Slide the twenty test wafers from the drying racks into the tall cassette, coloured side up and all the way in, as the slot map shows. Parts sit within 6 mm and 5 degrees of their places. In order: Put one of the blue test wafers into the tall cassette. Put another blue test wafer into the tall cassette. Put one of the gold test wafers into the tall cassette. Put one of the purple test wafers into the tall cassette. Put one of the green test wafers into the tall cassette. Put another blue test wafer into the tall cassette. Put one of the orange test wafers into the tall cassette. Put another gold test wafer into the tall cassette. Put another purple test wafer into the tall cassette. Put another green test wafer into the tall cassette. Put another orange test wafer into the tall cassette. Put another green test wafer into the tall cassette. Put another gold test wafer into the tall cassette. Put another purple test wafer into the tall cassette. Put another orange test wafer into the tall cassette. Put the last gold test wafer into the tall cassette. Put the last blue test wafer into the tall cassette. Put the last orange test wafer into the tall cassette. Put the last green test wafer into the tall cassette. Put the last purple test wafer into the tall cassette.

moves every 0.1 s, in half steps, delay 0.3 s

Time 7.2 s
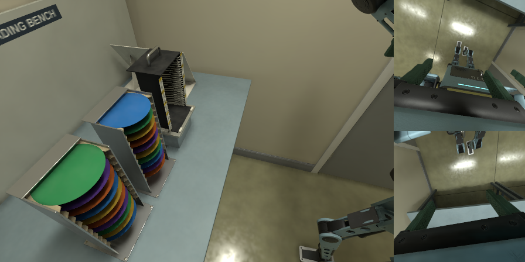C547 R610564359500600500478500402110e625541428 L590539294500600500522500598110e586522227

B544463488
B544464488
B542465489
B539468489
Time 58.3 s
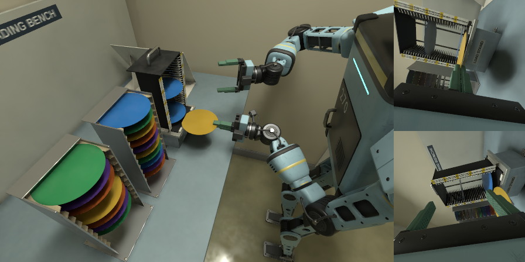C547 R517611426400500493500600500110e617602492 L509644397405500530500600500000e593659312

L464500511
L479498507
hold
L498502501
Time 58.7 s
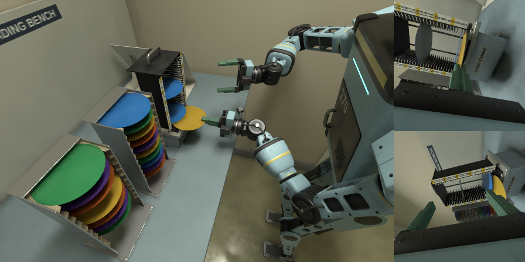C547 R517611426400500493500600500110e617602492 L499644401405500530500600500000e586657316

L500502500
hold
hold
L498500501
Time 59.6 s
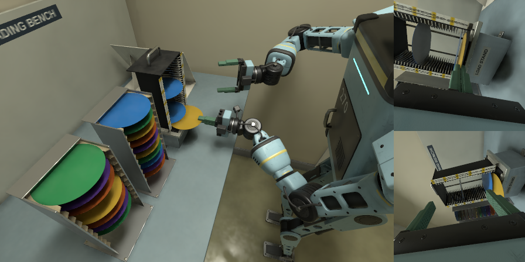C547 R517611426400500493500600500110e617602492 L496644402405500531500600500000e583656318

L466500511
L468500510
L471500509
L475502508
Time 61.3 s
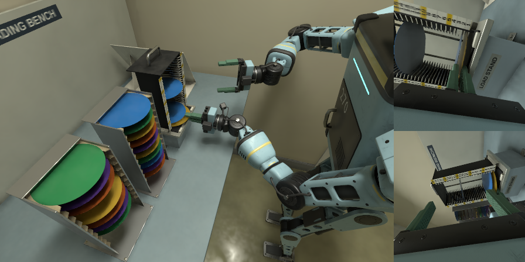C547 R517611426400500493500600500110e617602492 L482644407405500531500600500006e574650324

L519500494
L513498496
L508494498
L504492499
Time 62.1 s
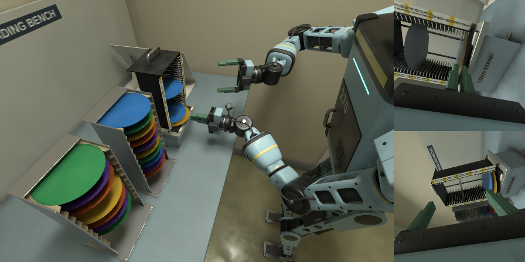C547 R517611426400500493500600500110e617602492 L488643406405500531500600500006e578653322

L494500500
L488500502
L484500503
L483498505
L481498506
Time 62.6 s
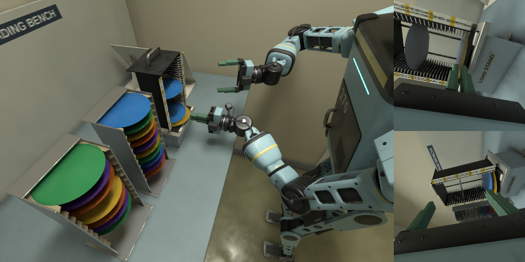C547 R517611426400500493500600500110e617602492 L487643406405500531500600500006e577652322

L483500505
L484502503
L486500502
L490500503
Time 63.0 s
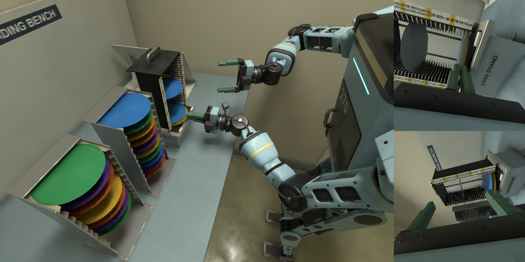C547 R517611426400500493500600500110e617602492 L484643407405500531500600500006e574651324

hold
hold
hold
L508500498
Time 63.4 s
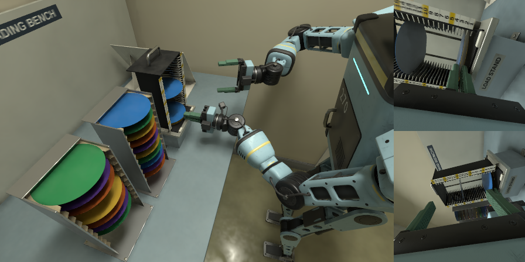C547 R517611426400500493500600500110e617602492 L481643407405500531500600500006e573650325

L517500493500500500510
L533502485
L545502477
L542502453
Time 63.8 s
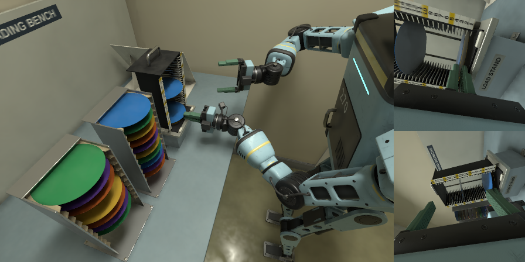C547 R517611426400500493500600500110e617602492 L482643407405500531500600500007e574651324

L529502426
L503504409e512522417
L483506405
L473512406
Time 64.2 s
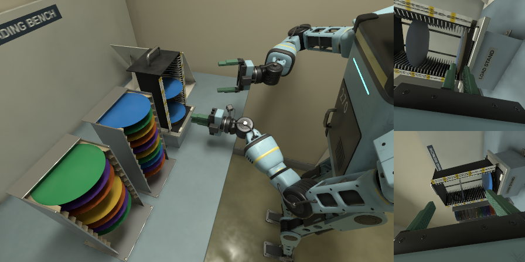C547 R517611426400500493500600500110e617602492 L491643399405500531500600500016e581656314

L471516407
L469514407
L465508408
L462504407
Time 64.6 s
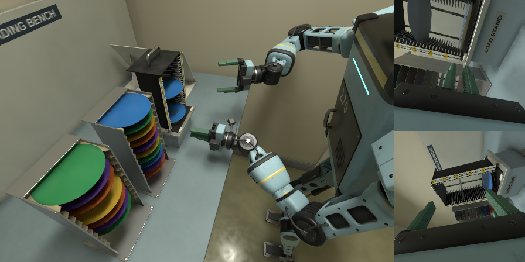C547 R517611426400500493500600500110e617602492 L487645379405500531500600500016e581658296

L459500410
L449498430e472480446
L442500455
L443500484
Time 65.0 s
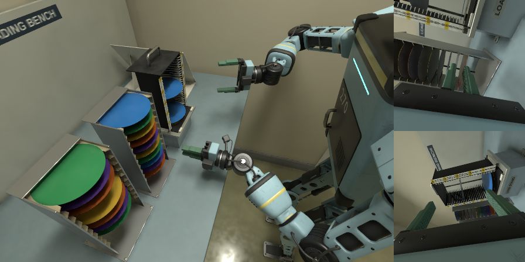C547 R517611426400500493500600500110e617602492 L481647361405500531500600500016e580657284

L451502509
L457500518
L462498514
L471498509
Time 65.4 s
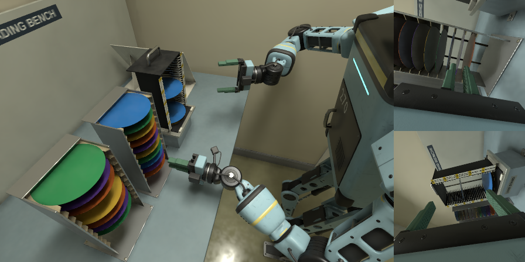C547 R517611426400500493500600500110e617602492 L468647351405500531500600500016e572653279

L482498508
L491498505
hold
hold
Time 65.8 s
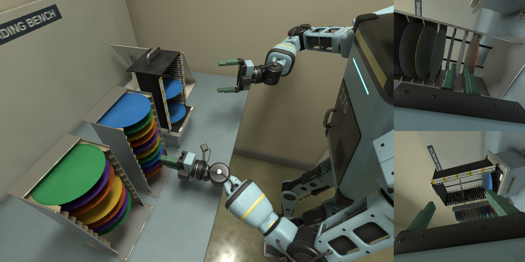C547 R517611426400500493500600500110e617602492 L461647354405500531500600500016e568652283

L499500498500500500484
hold
L500500500
hold
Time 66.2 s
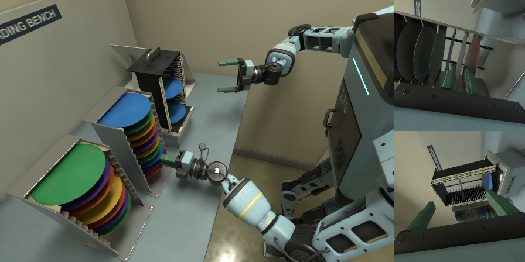C547 R517611426400500493500600500110e617602492 L460646354405500531500600500016e567651284

hold
L506498498
L515496495
L532496490
L544496486
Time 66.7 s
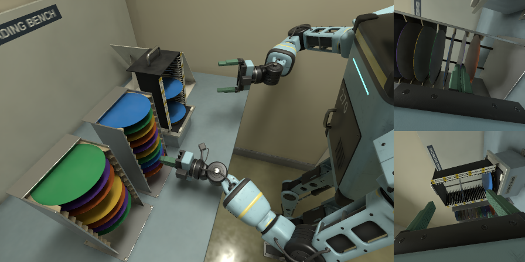C547 R517611426400500493500600500110e617602492 L460646354405500531500600500000e567651283

L551498482
L553500481
L556500478
L562500476
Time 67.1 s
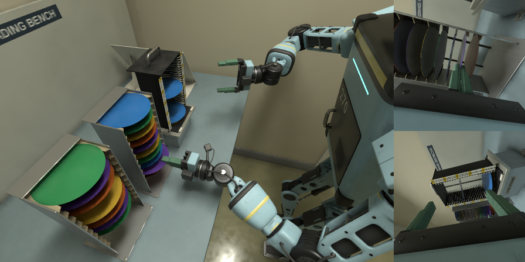C547 R517611426400500493500600500110e617602492 L467645352405500531500600500000e573653278

L570498476
L574498481e551502463
L573498492
L572498509
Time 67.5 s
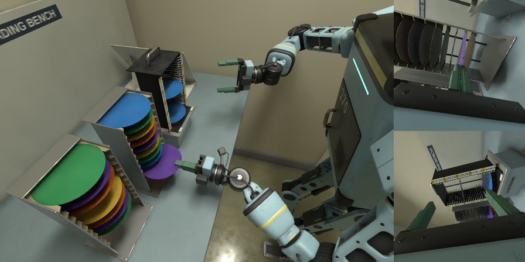C547 R517611426400500493500600500110e617602492 L480646347405500531500600500000e584655270

L568498535
L559498561
L547492582
L538486595
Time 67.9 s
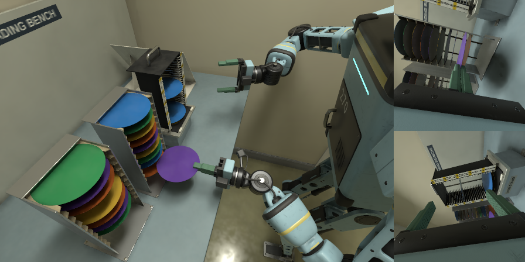C547 R517611426400500493500600500110e617602492 L494645346405500531500600500000e591655267

L532480601
L528478602e495510592
L527482599
L523486593
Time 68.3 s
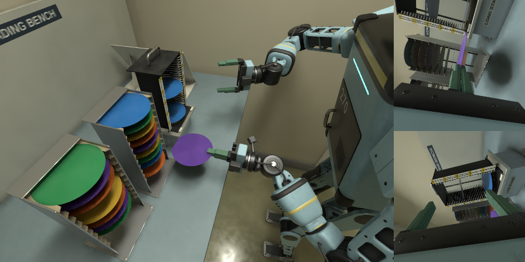C547 R517611426400500493500600500110e617602492 L506643365405500531500600500000e597661286

L514492590e489494579
L498496587e470488570
L472500570
L451502551
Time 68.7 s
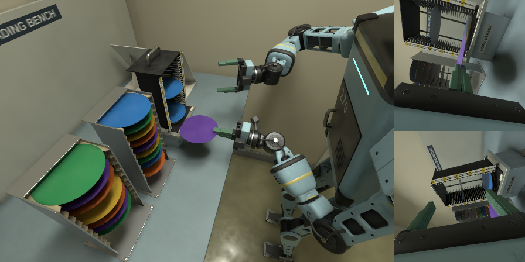C547 R517611426400500493500600500110e617602492 L511639386405500530500600500000e596661305

L444502530
L449500518
L463500509
L477500505
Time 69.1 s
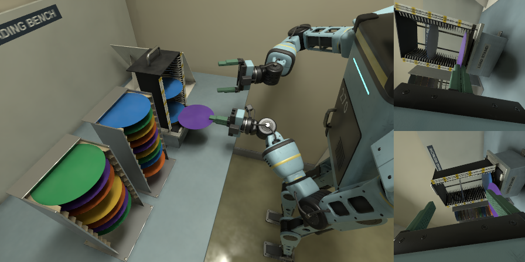C547 R517611426400500493500600500110e617602492 L504639400405500530500600500000e587657316

hold
hold
L500500500
hold
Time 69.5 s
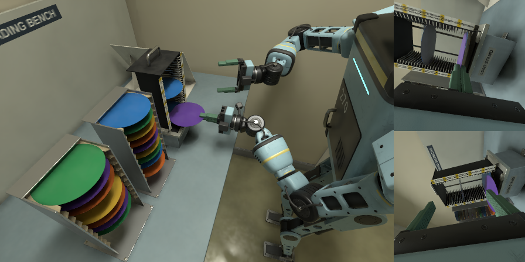C547 R517611426400500493500600500110e617602492 L498639402405500531500600500000e584656318

hold
L496498499
L490498503
L483498507
L478496511
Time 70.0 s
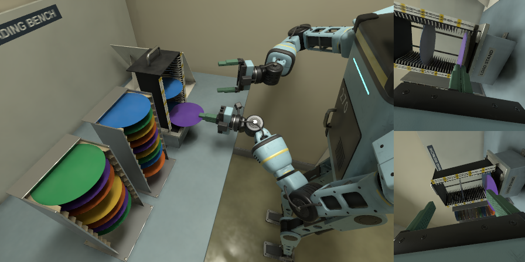C547 R517611426400500493500600500110e617602492 L497639402405500531500600500000e583656318

L472498511
L468500510
L466500511
L466500511
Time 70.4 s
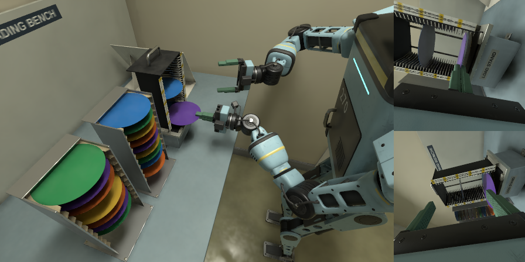C547 R517611426400500493500600500110e617602492 L493639404405500531500600500000e581655319

L468500510
L472502511
L482502508
L489500504
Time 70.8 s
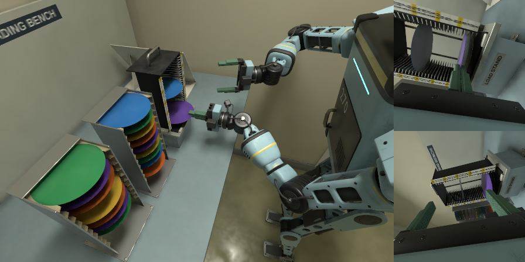C547 R517611426400500493500600500110e617602492 L486639406405500531500600500000e576652322

L496500501
hold
hold
L500500500500500500514
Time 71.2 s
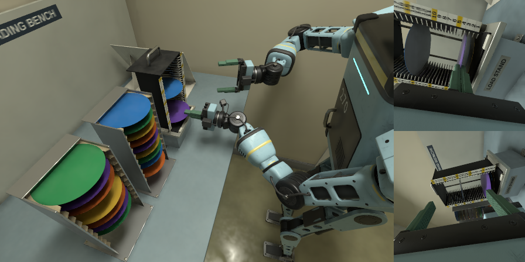C547 R517611426400500493500600500110e617602492 L482639407405500531500600500000e573650325

L500500500500500500508
hold
L508500498
L516500497
L521498493
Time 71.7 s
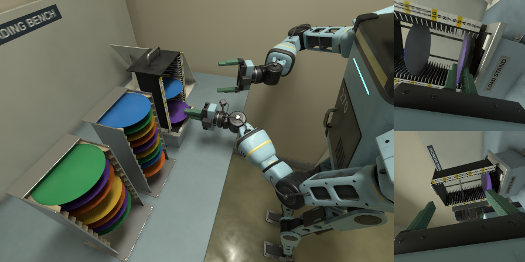C547 R517611426400500493500600500110e617602492 L482639407405500531500600500006e573650325

L523498493
L521500493
L517504495
L511508496
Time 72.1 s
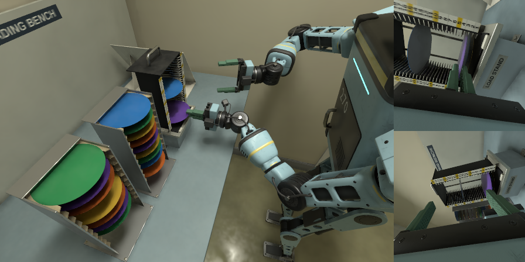C547 R517611426400500493500600500110e617602492 L485639406405500531500600500006e576651323

L506512498
hold
hold
hold
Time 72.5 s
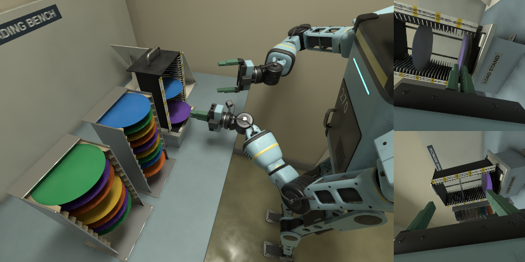C547 R517611426400500493500600500110e617602492 L489640405405500531500600500006e578653322

L500502500500500500503
L499502498500500500503
L497502499
L494502500
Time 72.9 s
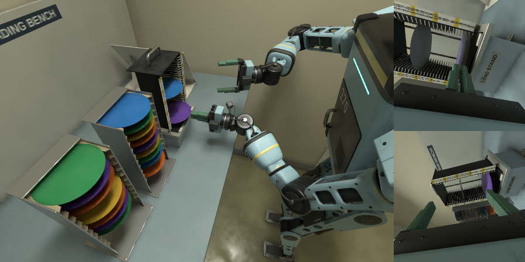C547 R517611426400500493500600500110e617602492 L489641405405500531500600500006e578653322

L492502502
L490502503
L487500504500500500503
L485500505500500500503
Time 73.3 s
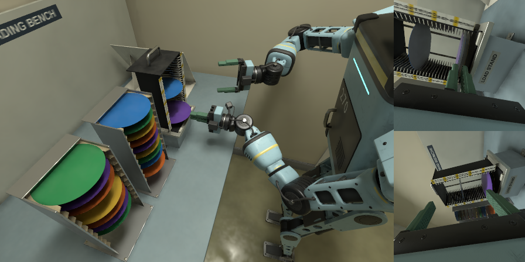C547 R517611426400500493500600500110e617602492 L488641405405500531500600500008e577652322

L485500505500500500495
L485500505
L485500507
L487500506
